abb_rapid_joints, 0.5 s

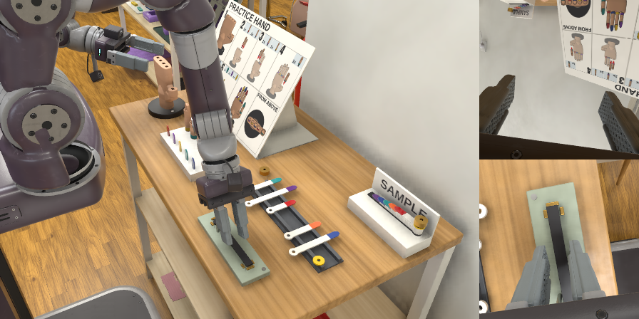R joints -1 10 66 95 113 -24 156, 326 -270 45, -1 -38 -92, -100 0 1, 24. L joints 50 14 51 126 -89 -79 -9, 342 184 227, 74 -64 -18, 65 76 -3, 94. Torso joints 689. Base. Camera 44 -811 668, 38 71 -59, 88 -47 0
T_ROB_R: MoveAbsJ [-0.7,9.7,66.3,94.8,112.7,-24.4,155.9], vmax, fine, tool0;
T_ROB_R: g_MoveTo 24.1;
T_ROB_L: MoveAbsJ [50.2,14.1,51.0,125.8,-89.1,-79.4,-9.1], vmax, fine, tool0;
T_ROB_L: g_MoveTo 94.0;
Set_torso [688.5];
Set_base [0.0,0.0,0.0];

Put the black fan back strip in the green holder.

T_ROB_R: MoveAbsJ [-2.1,2.9,62.5,101.9,106.9,-22.7,145.6], vmax, fine, tool0;
T_ROB_R: g_MoveTo 40.1;
Set_base [-0.2,0.0,0.0];
